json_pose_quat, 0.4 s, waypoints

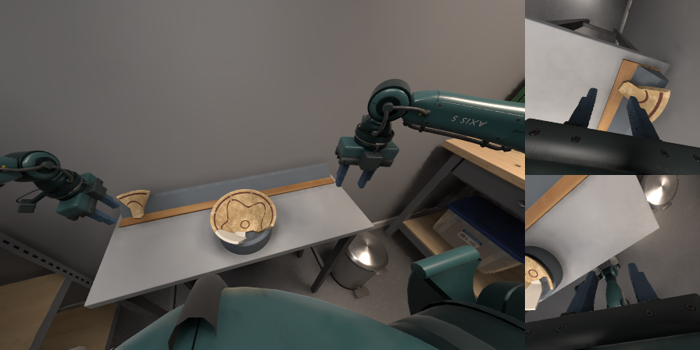R 367 -330 211, 0 0 -100, -35 -94 0, 47. L 528 329 101, 12 -16 -98, 99 8 11, 47. Base. Head -15 42. Camera 110 -22 532, 72 -19 -67, -26 -97 0
{"right": {"position": [0.367, -0.330, 0.211], "rotation": [0.001, 0.985, -0.175, 0.003], "gripper": 0.047}, "left": {"position": [0.528, 0.329, 0.101], "rotation": [0.100, 0.678, 0.728, -0.019], "gripper": 0.047}, "base": [0.000, 0.000, 0.000], "head": [-0.264, 0.734]}

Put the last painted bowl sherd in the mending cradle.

{"left": {"position": [0.576, 0.304, 0.133], "rotation": [0.064, 0.704, 0.705, 0.062]}, "head": [-0.263, 0.732]}
